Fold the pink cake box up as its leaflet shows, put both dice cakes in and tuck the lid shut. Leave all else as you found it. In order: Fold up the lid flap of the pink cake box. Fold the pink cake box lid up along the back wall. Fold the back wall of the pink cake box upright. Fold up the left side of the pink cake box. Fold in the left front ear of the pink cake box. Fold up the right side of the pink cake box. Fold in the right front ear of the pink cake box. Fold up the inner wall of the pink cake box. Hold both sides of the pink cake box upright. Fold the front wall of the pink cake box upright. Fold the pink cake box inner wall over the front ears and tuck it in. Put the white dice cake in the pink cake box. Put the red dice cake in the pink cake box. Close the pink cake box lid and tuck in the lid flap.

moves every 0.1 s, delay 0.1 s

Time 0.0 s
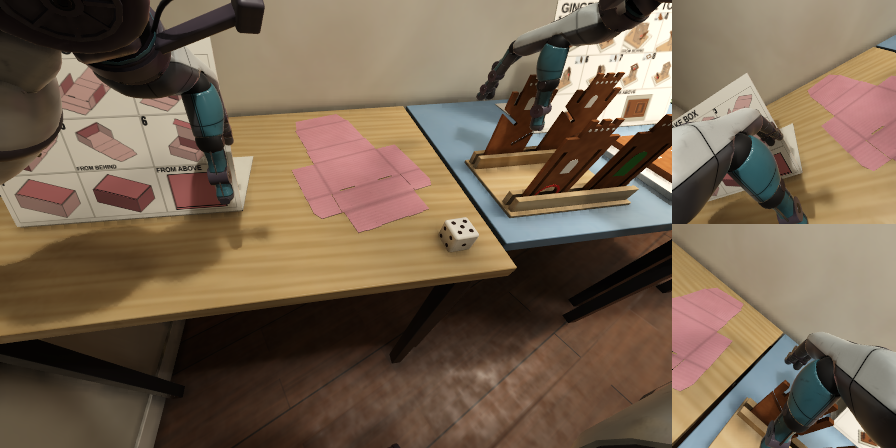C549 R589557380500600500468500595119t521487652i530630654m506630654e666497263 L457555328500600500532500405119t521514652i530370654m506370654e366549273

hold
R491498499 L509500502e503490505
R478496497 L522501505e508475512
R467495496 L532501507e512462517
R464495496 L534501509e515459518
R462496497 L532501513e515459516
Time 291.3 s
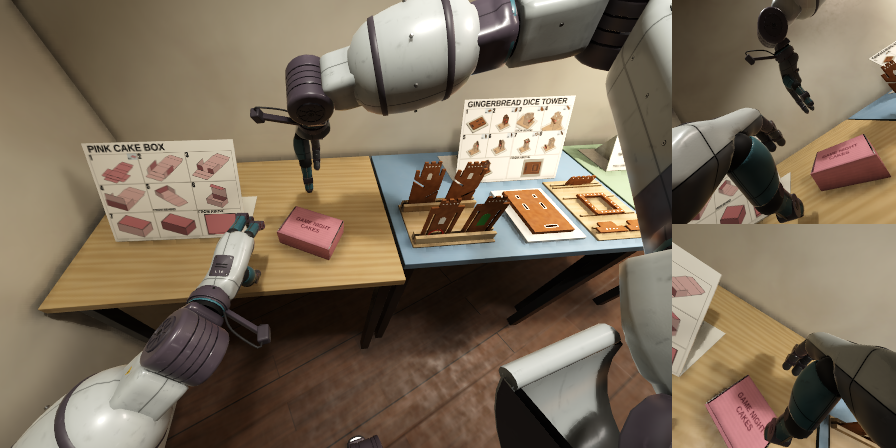C549 R482603383501599484497516599091t521502653i530614655m506614654e593512348 L453619332500577564500564423092t521498653i530386655m506386655e373630199

hold
hold
hold
hold
hold
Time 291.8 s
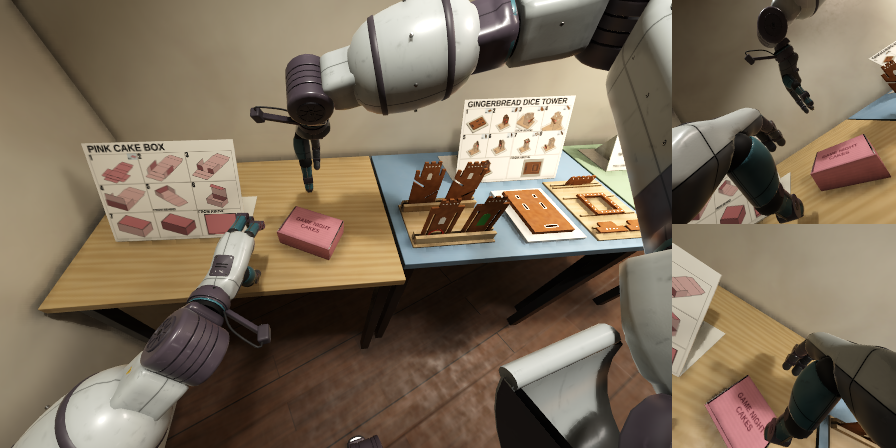C549 R482603383501599484497516599091t521502653i530614655m506614654e593512348 L453619332500577564500564423092t521498653i530386655m506386655e373630199

hold
hold
hold
hold
hold
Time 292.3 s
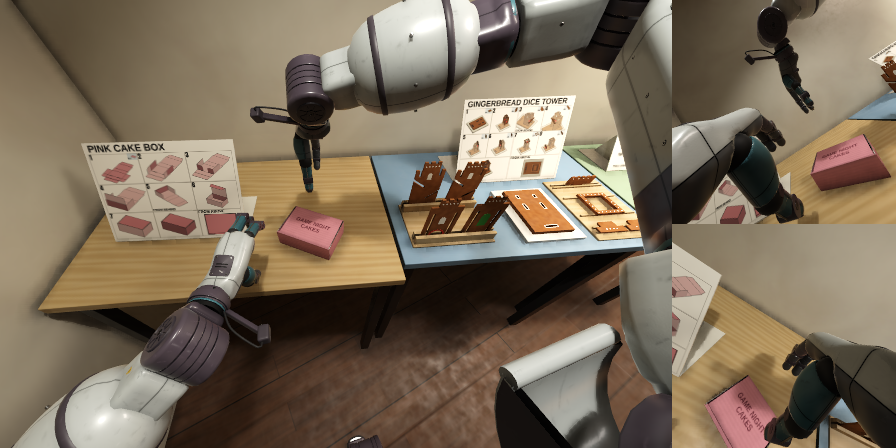C549 R482603383501599484497516599091t521502653i530614655m506614654e593512348 L453619332500577564500564423092t521498653i530386655m506386655e374630199

done
